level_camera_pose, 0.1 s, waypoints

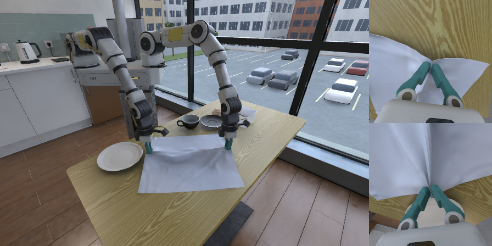R -163 481 597, 4 100 -4, 6 -4 -100, 1. L 186 481 617, 4 100 -3, 5 -4 -100, 1. Camera 1288, -1 50 86, 100 2 0
R459620399504600496506496400001 L546620404504600497505496400001

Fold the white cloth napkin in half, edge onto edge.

R459613398500600500506500400000 L547613403500600501506501400000
